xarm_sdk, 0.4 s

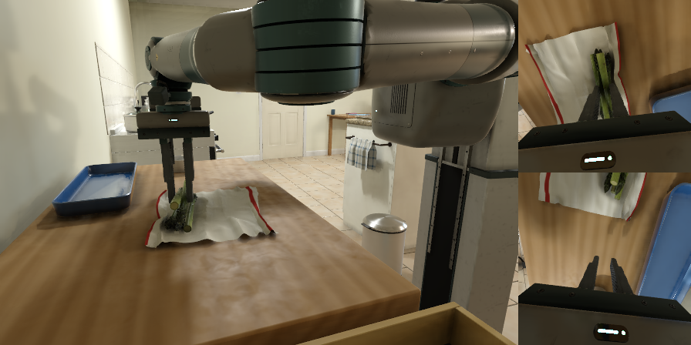R 671 -105 71, 0 -1 -100, 98 19 0, 28. L 635 144 43, 0 0 -100, 100 4 0, 23. Base. Camera 539 742 235, -10 -96 -24, -99 11 -2
right.set_servo_cartesian([670.6, -104.7, 70.6, -179.9, 0.4, 101.1])
right.set_gripper_position(187)
left.set_servo_cartesian([635.5, 143.8, 43.2, -180.0, -0.2, 92.2])
left.set_gripper_position(153)
base.move(0.0, 0.0, 0.0)

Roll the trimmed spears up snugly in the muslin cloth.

right.set_servo_cartesian([670.5, -104.6, 70.6, -179.9, 0.4, 101.1])
left.set_servo_cartesian([635.1, 143.3, 37.5, -180.0, -0.2, 92.2])
left.set_gripper_position(143)
